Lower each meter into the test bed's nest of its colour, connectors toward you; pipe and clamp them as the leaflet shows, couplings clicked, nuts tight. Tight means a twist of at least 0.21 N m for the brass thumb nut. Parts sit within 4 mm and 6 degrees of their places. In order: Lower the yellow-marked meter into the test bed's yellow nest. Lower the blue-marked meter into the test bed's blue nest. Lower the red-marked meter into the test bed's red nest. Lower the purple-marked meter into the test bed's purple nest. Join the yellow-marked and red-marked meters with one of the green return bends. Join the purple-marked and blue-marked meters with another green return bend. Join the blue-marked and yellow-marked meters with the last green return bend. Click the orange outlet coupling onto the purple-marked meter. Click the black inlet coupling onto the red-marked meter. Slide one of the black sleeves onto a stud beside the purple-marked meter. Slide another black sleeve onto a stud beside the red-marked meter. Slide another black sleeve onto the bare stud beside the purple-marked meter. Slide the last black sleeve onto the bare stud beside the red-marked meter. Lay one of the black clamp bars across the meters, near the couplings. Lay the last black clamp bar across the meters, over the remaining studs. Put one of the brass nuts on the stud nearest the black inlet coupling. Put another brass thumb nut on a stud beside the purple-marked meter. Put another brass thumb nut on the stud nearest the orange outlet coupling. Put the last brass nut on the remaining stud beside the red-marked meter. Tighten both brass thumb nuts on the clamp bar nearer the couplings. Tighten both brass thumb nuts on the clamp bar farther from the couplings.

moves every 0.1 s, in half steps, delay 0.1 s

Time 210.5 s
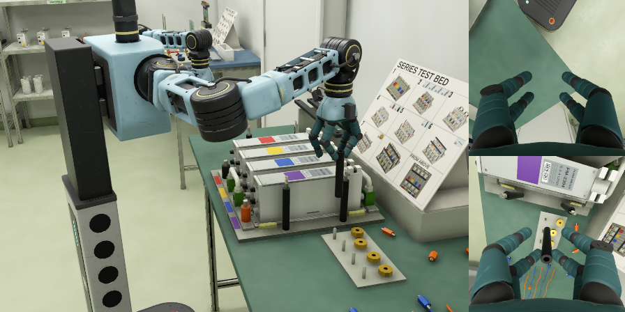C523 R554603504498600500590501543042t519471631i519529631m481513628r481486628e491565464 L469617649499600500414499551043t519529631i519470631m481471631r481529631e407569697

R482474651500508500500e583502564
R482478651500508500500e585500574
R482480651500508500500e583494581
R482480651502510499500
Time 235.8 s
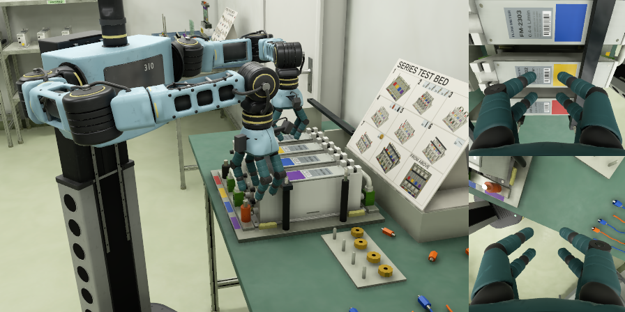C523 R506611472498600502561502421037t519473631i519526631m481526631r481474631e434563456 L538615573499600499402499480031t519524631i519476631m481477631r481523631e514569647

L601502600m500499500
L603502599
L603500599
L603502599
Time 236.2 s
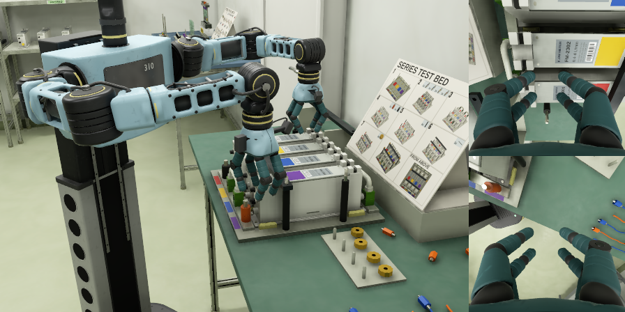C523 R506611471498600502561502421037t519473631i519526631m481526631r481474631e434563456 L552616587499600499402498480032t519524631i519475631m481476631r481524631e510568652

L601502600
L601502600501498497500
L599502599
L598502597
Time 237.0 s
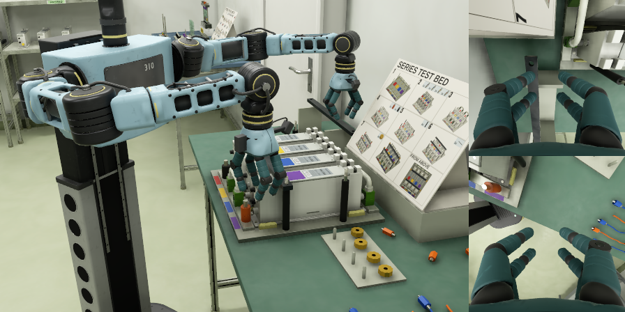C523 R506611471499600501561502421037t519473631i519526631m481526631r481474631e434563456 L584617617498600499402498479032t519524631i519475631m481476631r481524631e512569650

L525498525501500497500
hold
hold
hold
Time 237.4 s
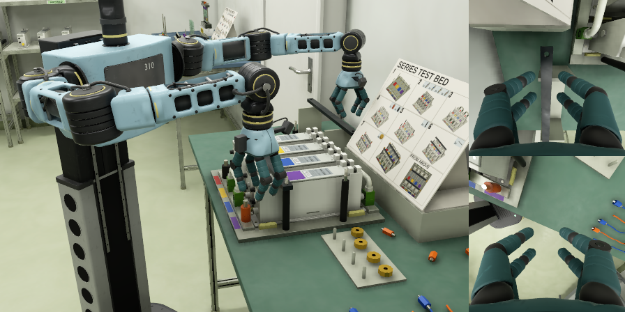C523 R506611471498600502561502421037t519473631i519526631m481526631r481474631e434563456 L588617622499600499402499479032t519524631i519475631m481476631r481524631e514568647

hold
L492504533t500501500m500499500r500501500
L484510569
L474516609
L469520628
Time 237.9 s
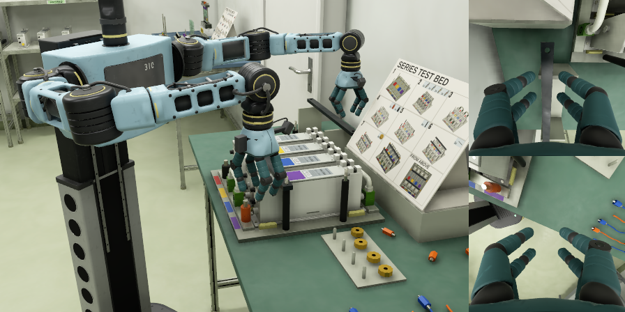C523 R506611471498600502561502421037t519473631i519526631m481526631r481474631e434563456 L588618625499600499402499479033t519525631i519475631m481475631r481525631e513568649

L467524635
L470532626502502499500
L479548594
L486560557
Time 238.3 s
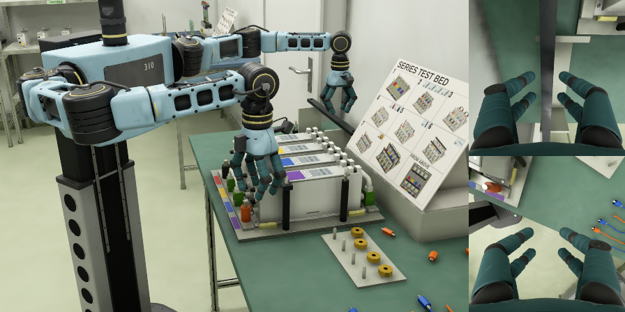C523 R506611472498600501561502421037t519473631i519526631m481526631r481474631e434563456 L584622645499600499402499479033t519525631i519475631m481475631r481525631e505567656

L491550527
hold
L496510501
hold
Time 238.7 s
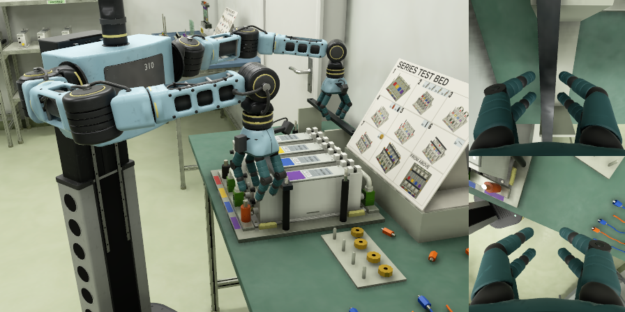C523 R506611471498600502561502421037t519473631i519526631m481526631r481474631e434563456 L582630652499600500402499480033t519525631i519475631m481475631r481525631e504567657

hold
hold
Lt500493500i500506500m500506500r500495500
Lt500487500i500512500m500512500r500489500
Li500512500m500512500r500489500
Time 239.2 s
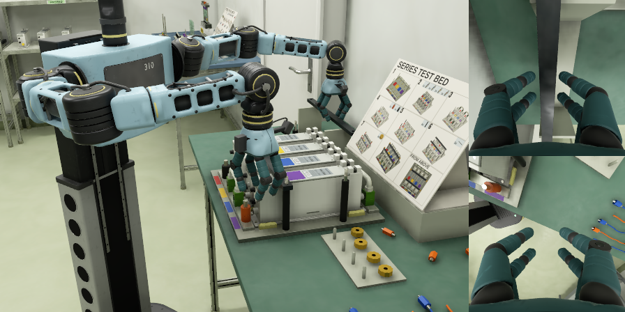C523 R506611471498600502561502421037t519473631i519526631m481526631r481474631e434563456 L582630652499600500402499480032t519524631i519476631m481475631r481524631e504567657

Lt500499500i500506500m500505500r500493501
Lt500492497i500510496m500509497r500493498
Lt500481491i500528486m500527487r500476488
Lt500471484i500540474m500539475r500462475
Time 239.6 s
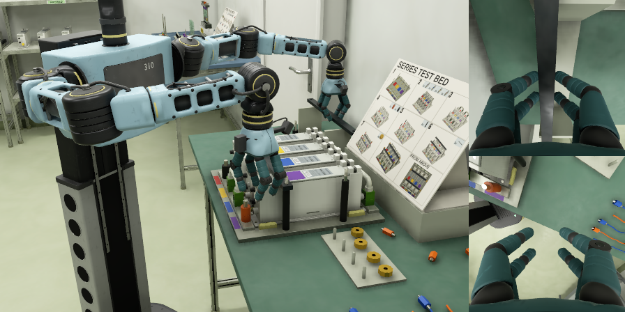C523 R506611471498600502561502421037t519473631i519526631m481526631r481474631e434563456 L582630652499600500402499480019t519517632i519482632m481482632r481518632e504567657

Lt500468481i500544468m500543469r500458470
Lm500543469
Li500544467m500543468
hold
L496492500
L495462498
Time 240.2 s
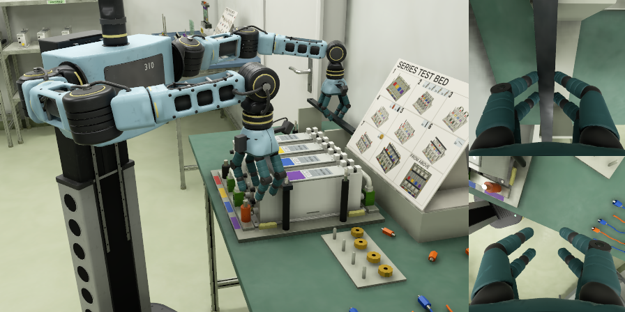C523 R506611471498600502561502421037t519473631i519526631m481526631r481474631e434563456 L582630652499600500402499480017t519515631i519483631m481483631r481516631e504567657

L494426490
L488398464
L481390435
L471408404
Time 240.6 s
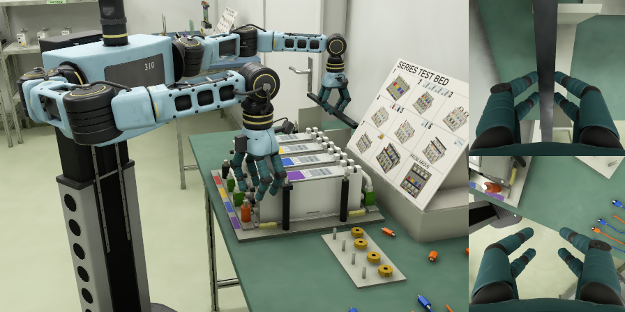C523 R506611472498600501561502421037t519473631i519526631m481526631r481474631e434563456 L582622651500600500402500480017t519515631i519483631m481483631r481516631e503566658

L464434381
L459462363
L456482356
L452494351
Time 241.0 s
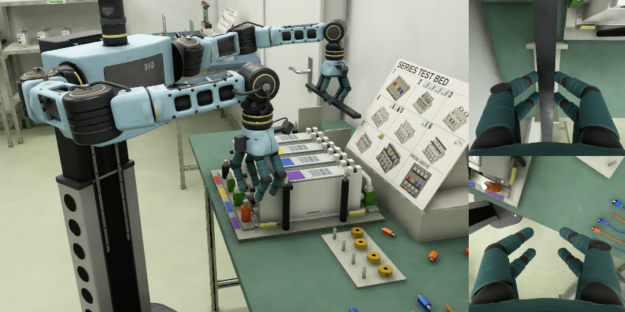C523 R506611471498600502561502421037t519473631i519526631m481526631r481474631e434563456 L577610632500600500402500480016t519515630i519483631m481483631r481516631e503565658

L452498349
L451500347
L453498347
L453498347
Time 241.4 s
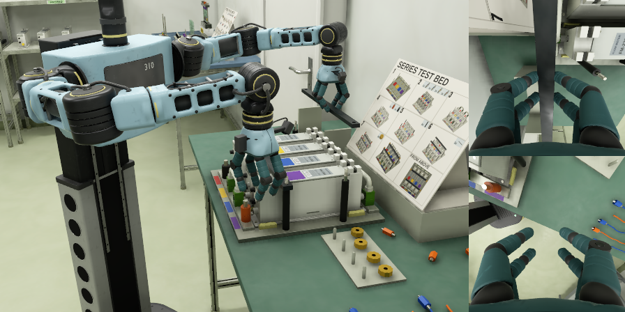C523 R506611471498600501561502421037t519473631i519526631m481526631r481474631e434563456 L570610609500600500402500480016t519515630i519483631m481483631r481516631e508567654

L453498347e558512439
L453496347498498501500e558512430
L453496349e557508422
L454496350e556508413
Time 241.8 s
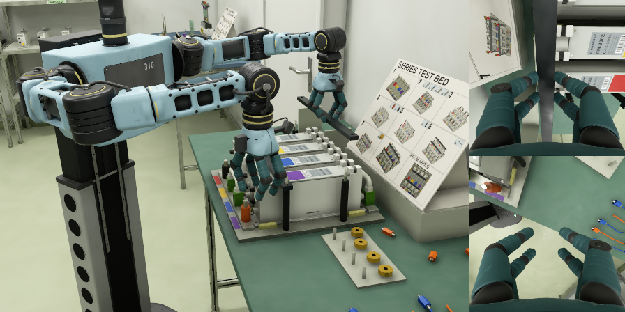C523 R506611471498600501561502421037t519473631i519526631m481526631r481474631e434562456 L565610588499600500402500479016t519515630i519483631m481483631r481516631e514568647

L455498352
L460508370t499470483r500459470
L465518394
L475516430
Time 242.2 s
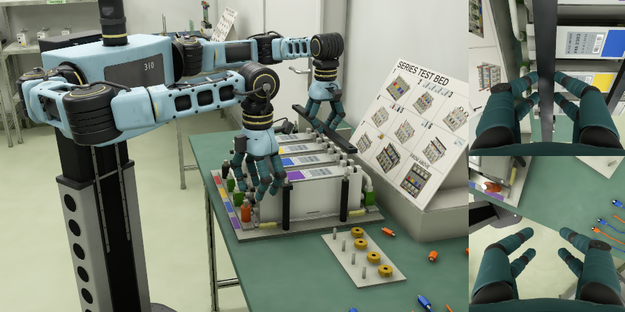C523 R506611471498600501561502421037t519473631i519526631m481526631r481474631e434562456 L559610565499600500402499479016t519515630i519483631m481483631r481516631e523570633

hold
hold
L495500498
hold
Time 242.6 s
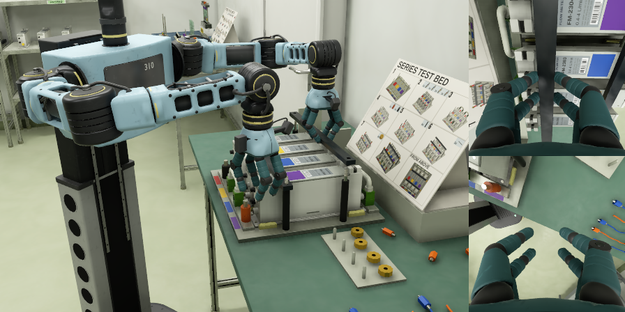C523 R506611471498600501561502421037t519473631i519526631m481526631r481474631e434562456 L556613557499600500402499479016t518515631i519483631m481483631r481516631e525571627

hold
L498508501502502499500
L499520503504504499500
L499528503506504498500
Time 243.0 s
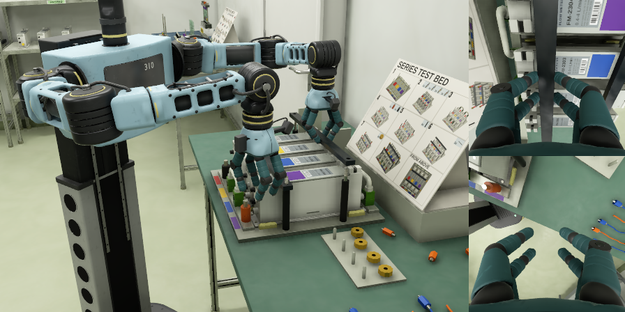C523 R506611471498600502561502421037t519473631i519526631m481526631r481474631e434562456 L556613557499600500402499479016t518515631i519483631m481483631r481516631e525572627

L496530501
L496522500
L496512500
hold
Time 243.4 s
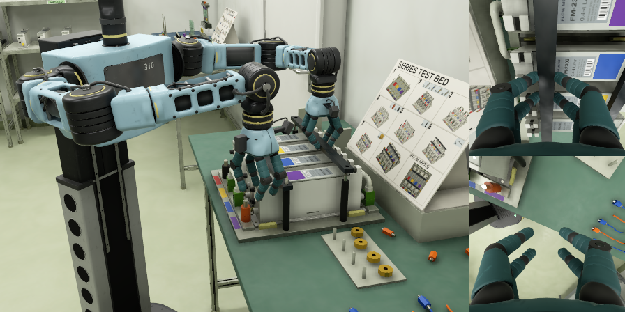C523 R506611471498600502561502421037t519473631i519526631m481526631r481474631e434562456 L556618557500600502402500481016t518515631i519483631m481483631r481516631e525573627

hold
hold
L496508501
L496520501
L496530501
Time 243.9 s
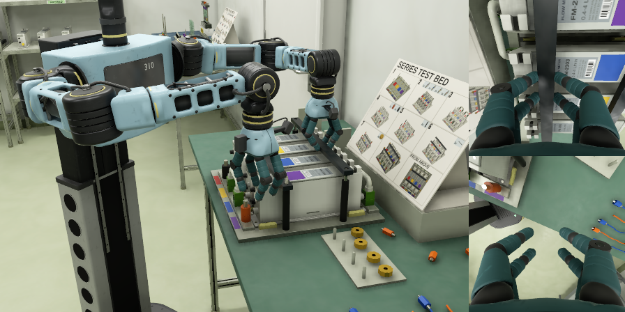C523 R506611471498600502561502421037t519473631i519526631m481526631r481474631e434562456 L556619557500600502402501481016t518515631i519483631m481483631r481516631e525573627

L496532500t500471484
L496524500
L497512499500500500500
hold
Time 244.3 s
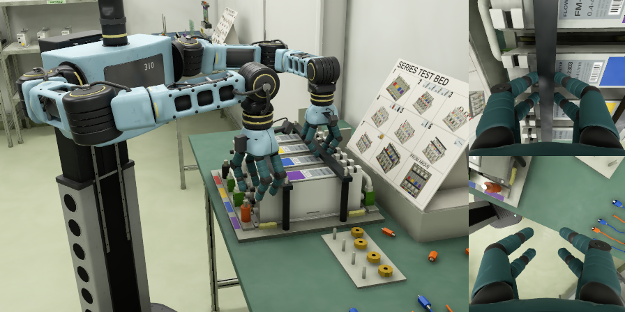C523 R506611471498600501561502421037t519473631i519526631m481526631r481474631e434562456 L556623557500600502402501481016t519516631i519483631m481483631r481516631e525574628

hold
hold
R475500473500494500500t500496500i500505500m500505500r500495500 Lt500477489i500536478m500536478r500467480
R450498444500488500500 L497498499t500492497i500514495m500513495r500487495
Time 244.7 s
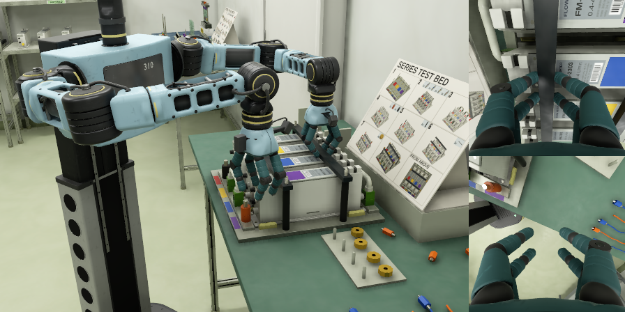C523 R505611471498600501562502421038t519473631i519527631m481526631r481473631e434563456 L556623557500600501402501481017t519516631i519483631m481483631r481516631e525574628

R423498412500484500500 L497472499t500501500i500499500m500499500r500501500
R407498395500480500500 L497442499t500503500i500497500m500497500r500503500
R399500385500478500500 L497416499t500504500i500495500m500495500r500505500
R395500385500476500500e392504454 L494410500t500507500i500494500m500494500r500507500
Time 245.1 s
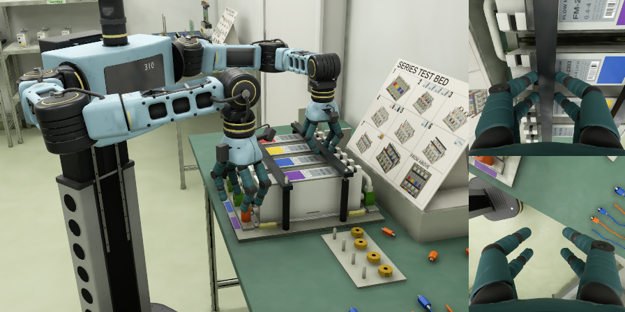C523 R496611458499600501568502427045t519470631i519531631m481530631r481469631e424563449 L556619557500600502402500481022t519519631i519480632m481480632r481519631e525574627

R392498383500476500500e397502463 L494434500
R395498385500476500500e397498472 L496462501t500504500i500497500m500497500r500503500
R395498385500476500500 Lt500501500e503492492
R396498384500476500500 Li500500499
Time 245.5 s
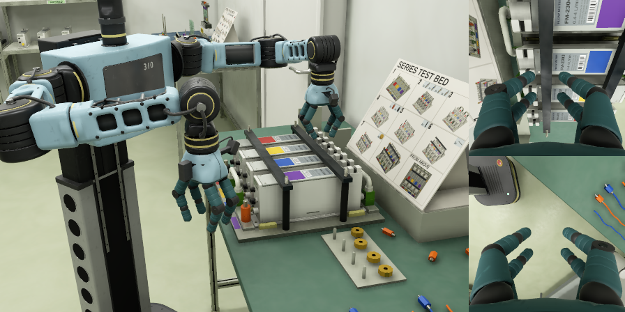C523 R480611440499600501577501436045t519470631i519531631m481530631r481469631e407564442 L555609557500600502402500481033t519525631i519475632m481475632r481525631e526571626

R395498385501476502500
R393498385501476502500
R393500385501478502500
R393500385500478500500 L498500501
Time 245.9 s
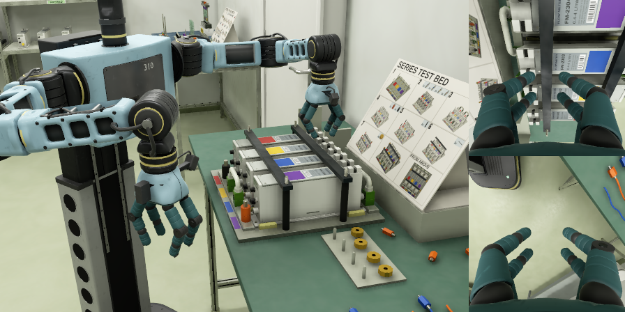C523 R462611420499600502585502448045t519470631i519531631m481530631r481469631e389565440 L556609557500600502402500481033t519525631i519475631m481475632r481525631e526570626

R395500385498478501500
R396498388498476501500
R407498399498478501500
R420498416498482501500
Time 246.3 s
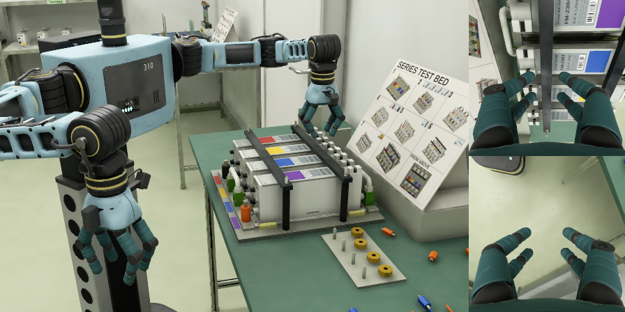C523 R449611404499600502591501458045t519470631i519531631m481530631r481469631e382565441 L556609557500600502402500481033t519525631i519475631m481475632r481525631e526570626

R446500444498488501500
R469500471
hold
hold
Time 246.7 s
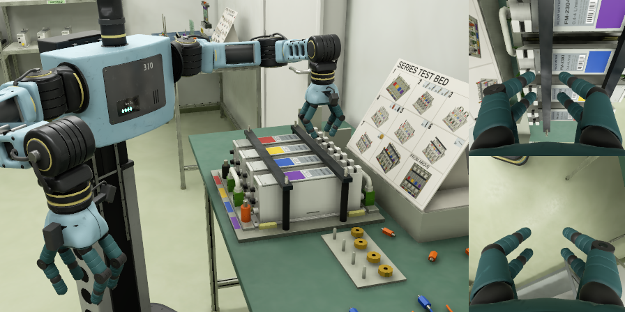C523 R440611394499600502593501464045t519470631i519531631m481530631r481469631e379566441 L555609557500600502402500481033t519525631i519475631m481475632r481525631e526570626

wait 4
R501498504 L500500504
hold
hold
hold
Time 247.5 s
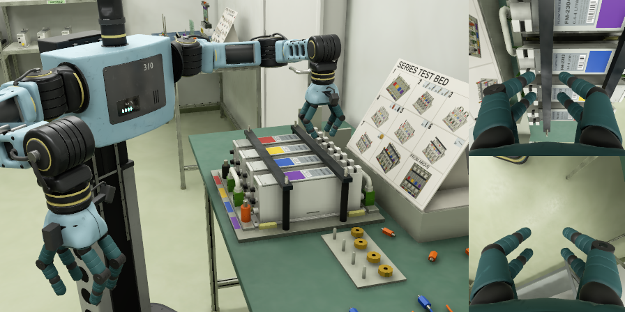C523 R441611395499600501593501464045t519470631i519531631m481530631r481469631e379566441 L556609557500600502402500481033t519525631i519475631m481475632r481525631e526570626

R499498503
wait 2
B500500504
B500500515
B500500531
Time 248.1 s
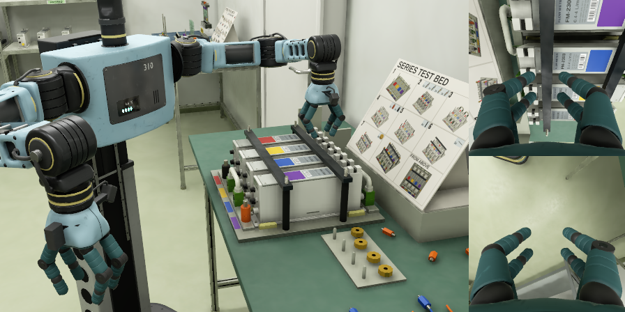C523 R442611395499600501593501464045t519470631i519531631m481530631r481469631e379566441 L556609558500600502402500480033t519525631i519475631m481475632r481525631e525570627

B500500546
B499500559
B499500568
B499500573
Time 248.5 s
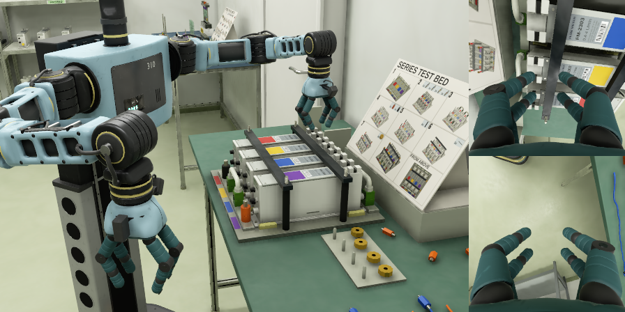C523 R466611401499600501598501478045t519470631i519531631m481530631r481469631e394566438 L555609578500600502406500466033t519525631i519475631m481475632r481525631e517570640

B500500573
B500500568
B500500559
B499500547
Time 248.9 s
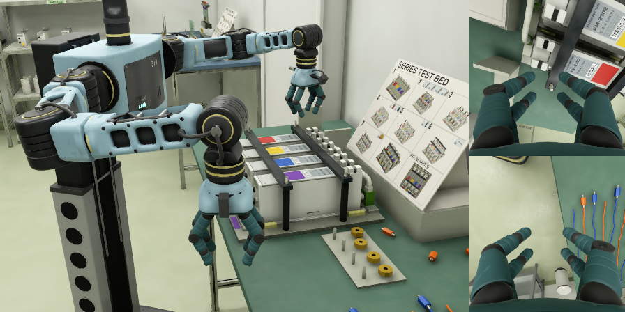C523 R501611417498600501600502500045t519470631i519531631m481530631r481469631e426566438 L549609610499600502415500447033t519525631i519475631m481475632r481525631e496570664

B499500532
B500500516
B502500511
B504501520
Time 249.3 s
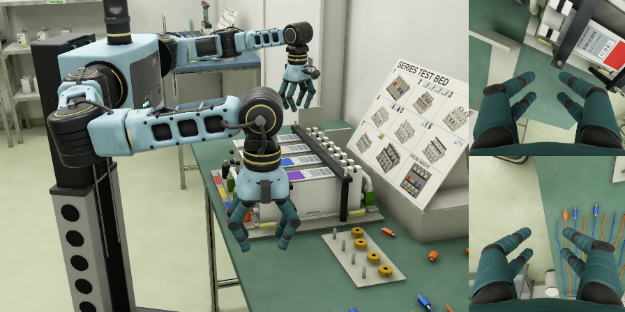C523 R509610423498600501600502506045t519470631i519531631m481530631r481469631e433566439 L546609619499600502419500442033t519525631i519475631m481475632r481525631e490570669

B507502537
B510503552
B513504564
B514505571
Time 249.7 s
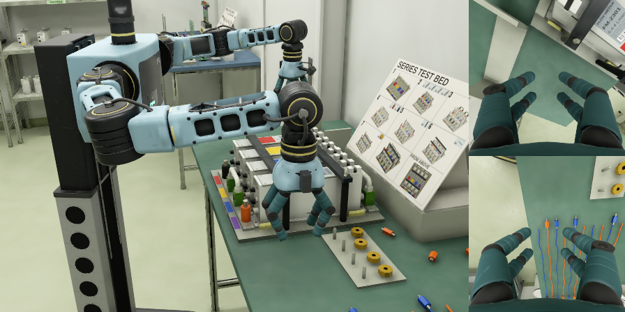C523 R533611438498600501598501520045t519470631i519531631m481530631r481469631e456566444 L542609637499600502428500431033t519525631i519475631m481475632r481525631e479570679

B514505573
B513504571
B512503564
B510503554
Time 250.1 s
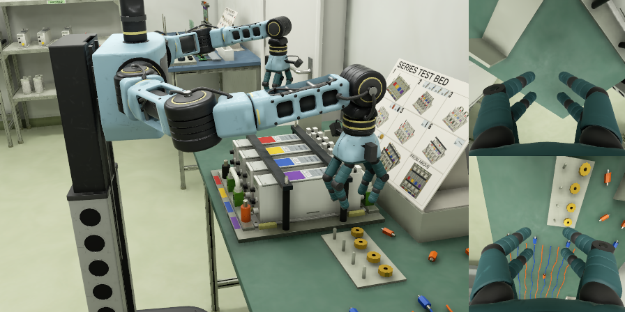C523 R562611466498600500592502539045t519470631i519531631m481530631r481469631e485566456 L531609663498600501443500418033t519525631i519475631m481475632r481525631e461570691

B508502540
B505501524
hold
hold
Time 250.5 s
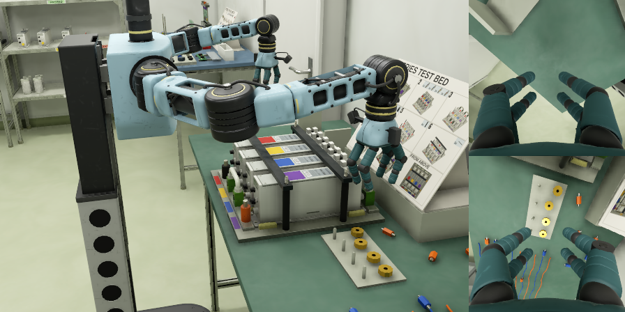C523 R572611479498600500589502546045t519470631i519531631m481531631r481469631e495566462 L525609672498600501450500413033t519525631i519475631m481475632r481525631e454570695

hold
hold
hold
hold
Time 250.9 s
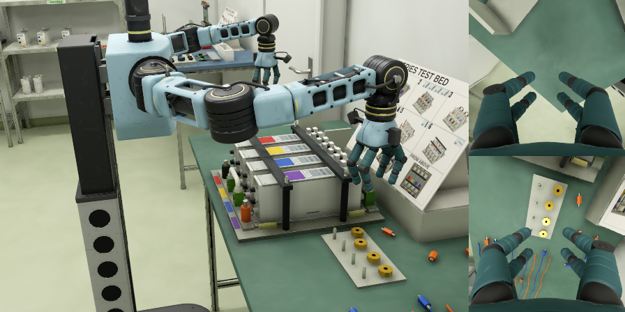C523 R571611478498600500589501546045t519470631i519531631m481531631r481469631e496566462 L525609672498600501450500414033t519525631i519475631m481475632r481525631e454570695

hold
hold
R496530500
R496562500
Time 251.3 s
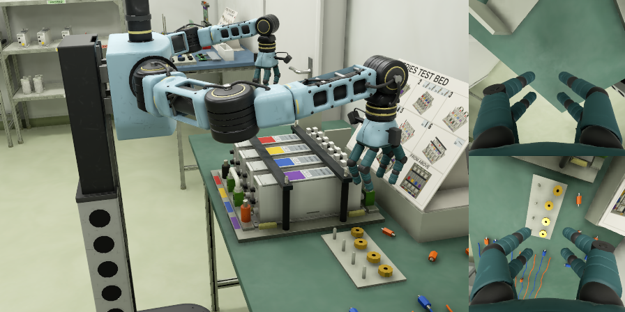C523 R571611478498600500589501546045t519470631i519531631m481531631r481469631e496566462 L525609672498600501450500414033t519525631i519475631m481475632r481525631e454570695

R495600498
R495620498
R494630496
R495632498
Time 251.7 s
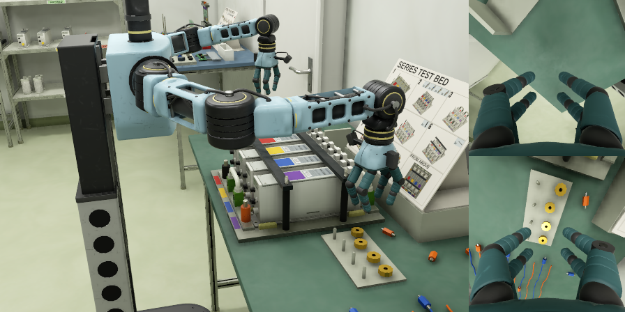C523 R571626478498600500589502546045t519470631i519531631m481531631r481469631e495569462 L525609672498600501450500414033t519525631i519475631m481475632r481525631e454570695

R495628498
R496620500
R494606500
R496590500e511520513
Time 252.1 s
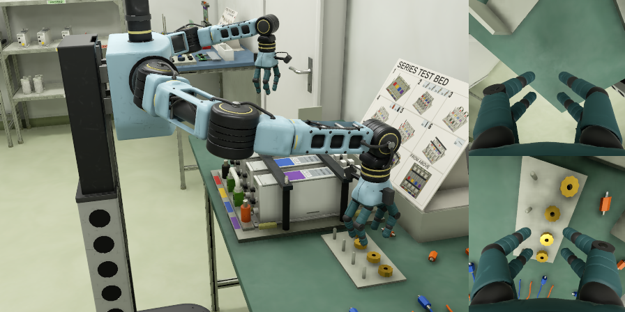C523 R571645477498600500589502546045t519470631i519531631m481531631r481469631e495574463 L525609672498600501450500414033t519525631i519475631m481475632r481525631e454570695

R496560500
hold
hold
hold
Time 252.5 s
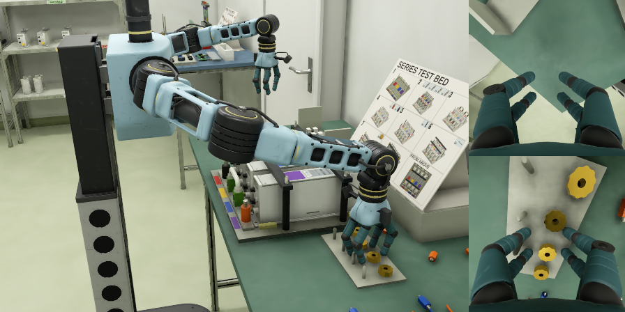C523 R571655477498600500589502546045t519470631i519531631m481531631r481469631e497577464 L525609672498600501450500414033t519525631i519475631m481475632r481525631e454570695

hold
Rm500492500r500508500
Rm500489500r500511501
Rm500482496r500518496
Rm500482495r500518495
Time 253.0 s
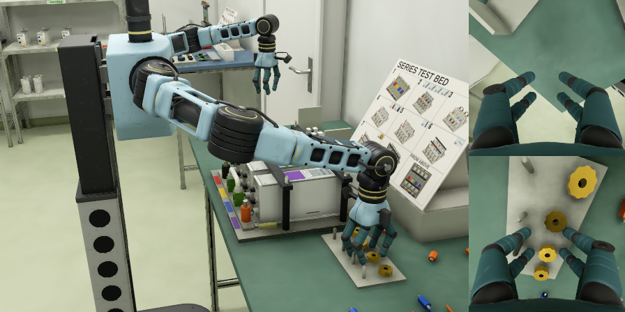C523 R571655477498600500589501546045t519470631i519531631m481524631r481476631e497577464 L525609672498600501450500414033t519525631i519475631m481475632r481525631e454570695

Rm500483494r500517494
Rm500483494r500517494
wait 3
R496464501
R495426504500498500500
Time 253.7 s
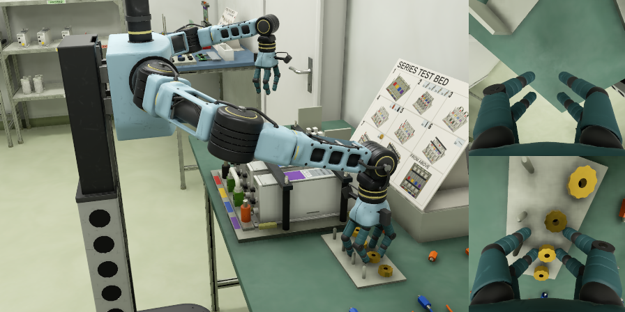C523 R571655477498600500589501546045t519470631i519531631m481520630r481480630e496577464 L525609672498600501450500414033t519525631i519475631m481475632r481525631e454570695

R491388514500494500500
R483368528500490500500
R470366550500482500500
R459376570500474500500
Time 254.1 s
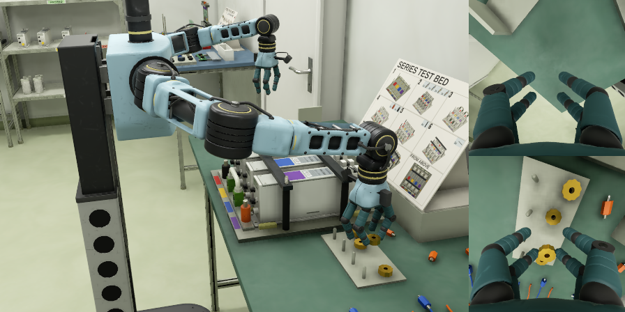C523 R570642479499600500588501548045t519470631i519531631m481520630r481480630e494573461 L525609672498600501450500414033t519525631i519475631m481475632r481525631e454570695

R445396590500466500500
R437416607501460502500
R431436619501454502500
R427452627501452502500e517488511
